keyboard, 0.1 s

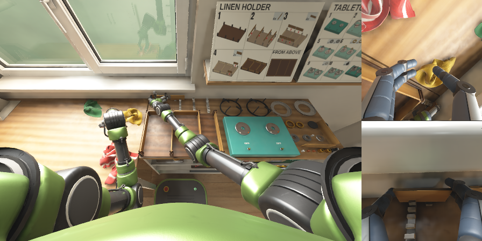R -172 704 664, 4 39 92, 100 -8 -1, 103, tips 0 -61 145, 12 54 147, -12 63 146. L -362 637 372, -16 97 20, -61 -26 75, 32, tips 0 31 146, 12 -18 147, -12 -18 146. Base. Head 0 58. Camera 1539, 0 85 53, 100 0 0

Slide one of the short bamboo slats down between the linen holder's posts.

R> r4 i1 x14 L> x1
